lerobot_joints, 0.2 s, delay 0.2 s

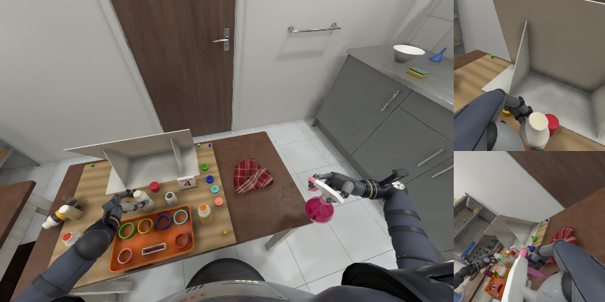R joints -10 36 24 82 118 -100 -2, 341 -344 191, -39 92 -9, 92 38 -11, 50, tips 15 17 124, 24 77 125, 6 85 125, -10 43 56, -22 42 51. L joints -31 47 -7 124 -10 -38 118, 421 302 95, 52 -50 -69, -67 -74 3, 38, tips 16 -18 124, 23 -70 125, 6 -71 125, -10 -43 56, -22 -42 51. Torso joints 745. Base. Camera 127 -7 701, 63 -6 -77, -9 -100 0
{"right_j1.pos": -9.8, "right_j2.pos": 35.7, "right_j3.pos": 24.2, "right_j4.pos": 81.5, "right_j5.pos": 118.2, "right_j6.pos": -100.0, "right_j7.pos": -1.8, "right_grip.pos": 52, "right_thumb_x.pos": 14.7, "right_thumb_y.pos": 16.9, "right_thumb_z.pos": 123.8, "right_index_x.pos": 23.5, "right_index_y.pos": 77.5, "right_index_z.pos": 125.2, "right_middle_x.pos": 5.9, "right_middle_y.pos": 85.5, "right_middle_z.pos": 125.3, "right_ring_x.pos": -10.0, "right_ring_y.pos": 42.6, "right_ring_z.pos": 55.6, "right_little_x.pos": -21.8, "right_little_y.pos": 41.9, "right_little_z.pos": 50.6, "left_j1.pos": -31.1, "left_j2.pos": 46.8, "left_j3.pos": -7.0, "left_j4.pos": 123.5, "left_j5.pos": -9.9, "left_j6.pos": -38.4, "left_j7.pos": 118.1, "left_grip.pos": 39, "left_thumb_x.pos": 15.7, "left_thumb_y.pos": -18.0, "left_thumb_z.pos": 124.4, "left_index_x.pos": 23.5, "left_index_y.pos": -70.3, "left_index_z.pos": 125.4, "left_middle_x.pos": 5.5, "left_middle_y.pos": -71.3, "left_middle_z.pos": 124.9, "left_ring_x.pos": -10.0, "left_ring_y.pos": -42.9, "left_ring_z.pos": 55.7, "left_little_x.pos": -21.7, "left_little_y.pos": -41.5, "left_little_z.pos": 51.1, "t1.pos": 744.5, "forward.pos": 0.0, "left.pos": 0.0, "turn_left.pos": 0.0}

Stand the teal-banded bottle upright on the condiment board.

{"right_j1.pos": -9.8, "right_j2.pos": 35.7, "right_j3.pos": 24.2, "right_j4.pos": 81.7, "right_j5.pos": 118.1, "right_j6.pos": -99.9, "right_j7.pos": -1.6, "right_grip.pos": 36, "right_thumb_x.pos": 16.7, "right_thumb_y.pos": 24.7, "right_thumb_z.pos": 123.2, "right_index_x.pos": 22.6, "right_index_y.pos": 70.5, "right_index_z.pos": 124.2, "right_middle_x.pos": 5.5, "right_middle_y.pos": 83.0, "right_middle_z.pos": 124.7, "right_ring_x.pos": -10.3, "right_ring_y.pos": 42.6, "right_ring_z.pos": 55.6, "right_little_x.pos": -21.4, "right_little_y.pos": 41.8, "right_little_z.pos": 50.6, "left_j1.pos": -30.5, "left_j2.pos": 46.8, "left_j3.pos": -7.5, "left_j4.pos": 122.9, "left_j5.pos": -9.3, "left_j6.pos": -38.5, "left_j7.pos": 117.8, "left_grip.pos": 41, "left_thumb_x.pos": 15.4, "left_thumb_y.pos": -16.3, "left_thumb_z.pos": 124.4, "left_index_x.pos": 23.6, "left_index_y.pos": -72.1, "left_index_z.pos": 125.3, "left_middle_x.pos": 5.7, "left_middle_y.pos": -73.0, "left_middle_z.pos": 124.6, "left_ring_x.pos": -10.1, "left_ring_y.pos": -42.7, "left_ring_z.pos": 55.7, "left_little_x.pos": -21.2, "left_little_y.pos": -41.1, "left_little_z.pos": 51.5, "t1.pos": 744.5, "forward.pos": 0.0, "left.pos": 0.0, "turn_left.pos": 0.0}
